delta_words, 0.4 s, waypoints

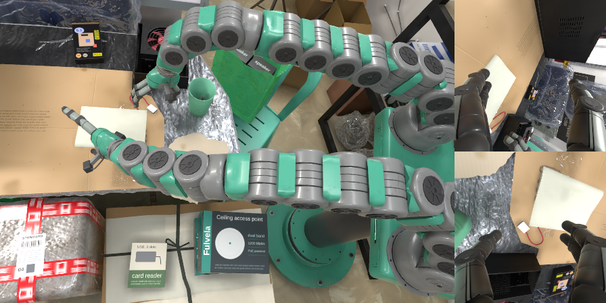R -60 845 538, -23 97 -8, -91 -24 -32, 98, tips 0 -56 146, 12 59 147, -12 58 147. L -230 790 381, -70 49 52, -39 -87 29, 126, tips 0 74 146, 12 -73 147, -12 -74 147. Camera 948, 18 90 40, 98 -20 0

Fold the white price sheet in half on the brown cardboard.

R up 32 near 7 tipaway 0 open 29t500481499i500515500m500516500 L right 19 up 28 near 17 tipright 1t500502500i500499500m500500500
